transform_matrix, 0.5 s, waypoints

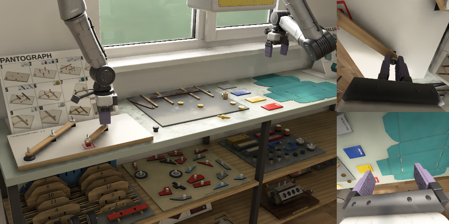R 165 -446 189, 0 0 -100, 0 -100 0, 94. L 42 510 64, 0 -1 -100, 96 -27 0, 16. Base. Camera -1130 929 600, 80 -47 -38, -50 -87 2
right matrix: 1.000 0.002 -0.003 0.165 0.002 -1.000 0.001 -0.446 -0.003 -0.001 -1.000 0.189; gripper: 0.094
left matrix: 0.269 0.963 0.002 0.042 0.963 -0.269 -0.010 0.510 -0.009 0.005 -1.000 0.064; gripper: 0.016
base: 0.000 0.000 0.000

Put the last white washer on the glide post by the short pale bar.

right matrix: 1.000 0.002 -0.003 0.165 0.002 -1.000 0.001 -0.447 -0.003 -0.001 -1.000 0.189
left matrix: 0.270 0.963 0.001 0.042 0.963 -0.270 -0.007 0.509 -0.006 0.003 -1.000 0.063; gripper: 0.000
